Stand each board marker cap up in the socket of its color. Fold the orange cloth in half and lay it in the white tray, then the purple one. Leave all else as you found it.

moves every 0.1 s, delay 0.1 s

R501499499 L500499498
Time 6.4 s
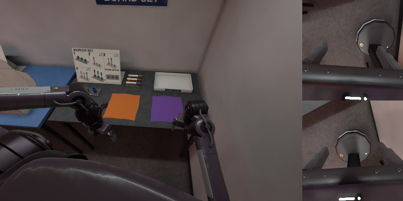C552 R542653321500600500593500463110e551623234 L441654318500600500593500463110e381549291

hold
hold
R500500498
Le499507497
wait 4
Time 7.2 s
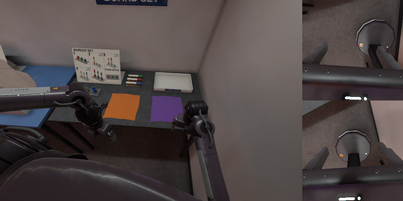C552 R542654321500600500593500463110e551623234 L441654318500600500593500463110e381551290

hold
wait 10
Le499505498
hold
hold
hold
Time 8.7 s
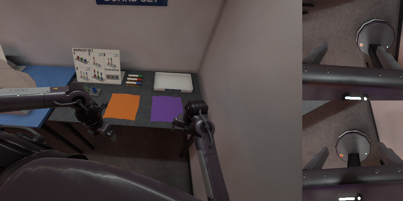C552 R542654321500600500593500463110e551623234 L441654318500600500593500463110e381551290

hold
Re500499502 L501502506506506500460e498505496
L502505513512513500460e498501495
L504507525521523502460e498499494
L503510533528530506500e498499494
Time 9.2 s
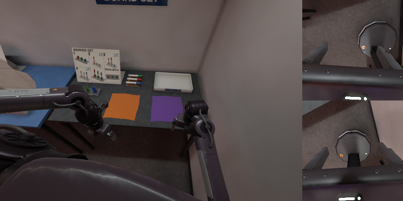C552 R542653321500600500593500463110e551623234 L441655322500599512587506450103e380551289

L500509536528530513460e500506500
L496508533523525519460e506511511
L493509532517521526466e518516532
R501500499 L491513536513520533500e533523553
L489515536506519537500e549526568
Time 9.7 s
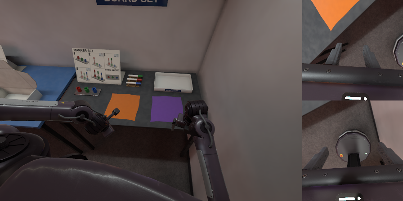C552 R542653321500600500593500463110e551623234 L440662339482586547549549428041e386558299

L493511529497513530500e555521559
L496513516491506523500
L497519511483505521500
L498529508473505521500e557518532
L502537507468505516500e558515527
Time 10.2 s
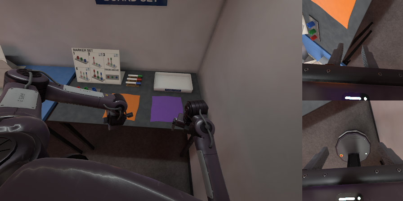C552 R542653321500600500593500463110e551623233 L436673350451581533510543410041e414569322

L508540506467506509500e556518518
L510535503472505503500e546517510
L510525502480504500500e537513505
L506513500489503499500e521511501
Le508505500
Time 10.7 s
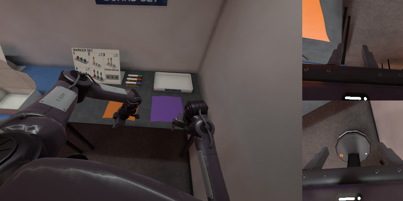C552 R542653320500600500593500463110e550623233 L440689352446584501499500400041e435576326

hold
hold
hold
hold
hold
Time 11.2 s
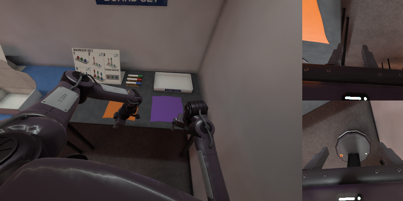C552 R542654321500600500593500463110e550623233 L440689353446584501499500400041e436576327

L501498498
hold
hold
hold
hold
B502501500
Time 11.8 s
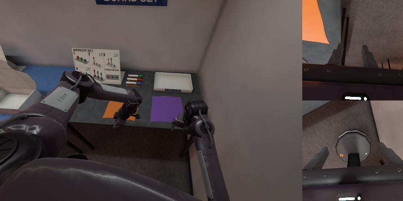C552 R542653321500600500593500463110e550623233 L440689353446584501499500400041e435576327

B506503499
B512505498
L500500500 B518507497
B523510496
B527512495
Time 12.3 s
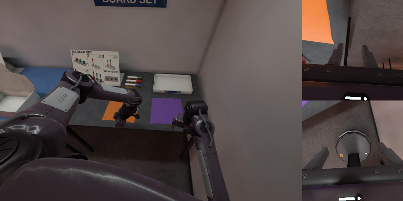C552 R542654321500600500593500463110e550623235 L440689353446584501499500400041e436576328

B531513495
B535515494
B539517494
B543518493
B545519492
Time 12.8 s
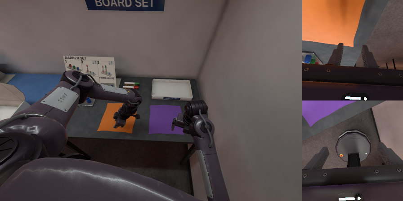C552 R542653321500600500593500463110e550623234 L440689353446584501499500400041e436576328

B547520492
B549521492
B550521492
B551521492
B551521492
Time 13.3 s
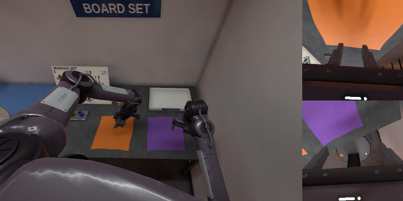C552 R542654321500600500593500463110e550623230 L440689352446584501499500400041e435576324

B549521492
B548520492
B547519492
B544519492
B541518493
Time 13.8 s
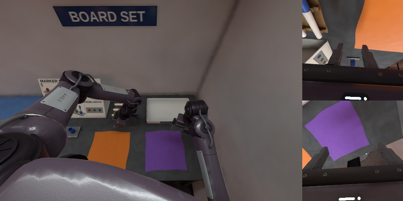C552 R542654320500600500593500463110e550623233 L440689352446584501499500400041e435576326

B538516494
B534514494
B530513495
B525511496
B520509497
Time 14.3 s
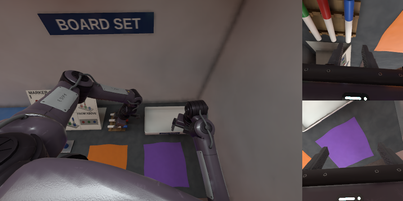C552 R542654320500600500593500463110e550623232 L440689352446584501499500400041e435576326

B515506497
B510504498
B505502499
hold
hold
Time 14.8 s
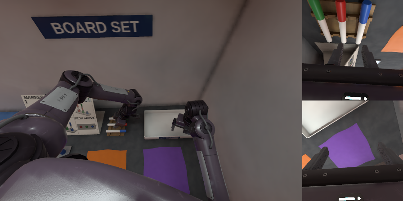C552 R542653320500600500593500463110e550623232 L440689352446584501499500400041e435576326

hold
hold
hold
L498511507
L496523515500499500500
